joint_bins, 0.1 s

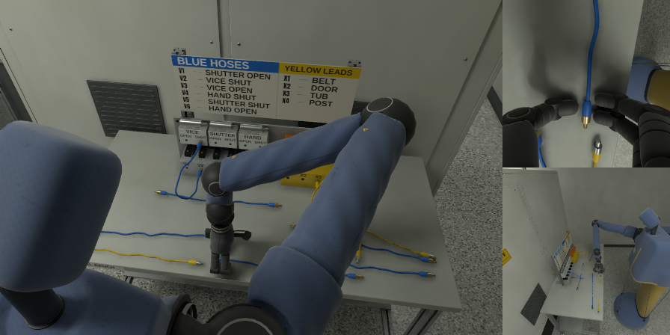R joints 98 28 -121 127 -63 -11 4, 533 -95 2, 0 0 -100, -100 -1 0, 22, tips 0 -23 158, 15 21 160, -15 22 160. Torso joints 762. Base. Camera -105 -270 1073, 70 10 -71, 14 -99 0

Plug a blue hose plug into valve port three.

128 128 128 128 128 128 128 36 128 130 127 128 126 128 128 126 128 128 128 128 128
